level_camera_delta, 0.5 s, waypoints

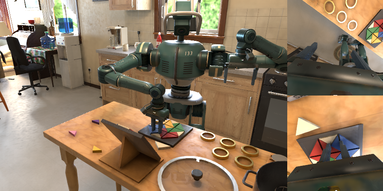R 62 555 950, 0 100 0, -79 0 62, 28. L 447 308 973, 0 100 0, -95 0 31, 110. Base. Camera 590, 0 36 93, 100 1 0

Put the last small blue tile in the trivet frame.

R500500500500498500515 L500500500500500500500 B500500500
